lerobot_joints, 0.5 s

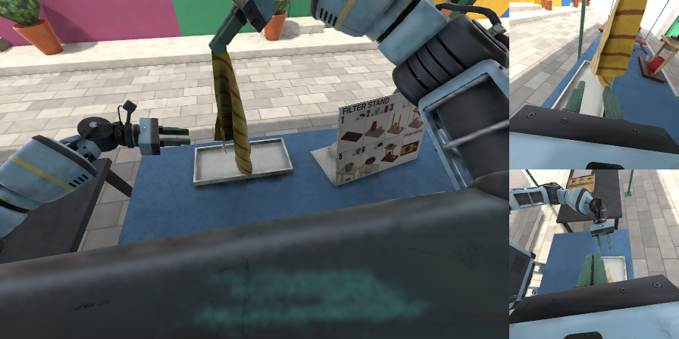R joints 111 20 -70 66 126 -81 129, 539 0 452, -15 75 -64, 98 20 0, 2. L joints 69 47 -61 86 -49 50 -74, 546 142 210, 17 -93 -34, -98 -17 -1, 34. Torso joints 486. Base. Camera 125 -12 597, 56 -9 -83, -16 -99 0
{"right_j1.pos": 111.0, "right_j2.pos": 20.2, "right_j3.pos": -70.1, "right_j4.pos": 65.7, "right_j5.pos": 125.8, "right_j6.pos": -80.8, "right_j7.pos": 129.2, "right_grip.pos": 2, "left_j1.pos": 69.2, "left_j2.pos": 47.1, "left_j3.pos": -61.0, "left_j4.pos": 85.9, "left_j5.pos": -49.3, "left_j6.pos": 49.9, "left_j7.pos": -73.6, "left_grip.pos": 31, "t1.pos": 486.0, "forward.pos": 0.0, "left.pos": 0.0, "turn_left.pos": 0.0}

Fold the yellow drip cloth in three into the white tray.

{"right_j1.pos": 111.0, "right_j2.pos": 20.2, "right_j3.pos": -70.1, "right_j4.pos": 65.8, "right_j5.pos": 125.8, "right_j6.pos": -80.7, "right_j7.pos": 129.2, "right_grip.pos": 0, "left_j1.pos": 69.2, "left_j2.pos": 47.1, "left_j3.pos": -61.0, "left_j4.pos": 85.9, "left_j5.pos": -49.3, "left_j6.pos": 49.9, "left_j7.pos": -73.6, "left_grip.pos": 31, "t1.pos": 486.0, "forward.pos": -0.1, "left.pos": 0.0, "turn_left.pos": 0.0}
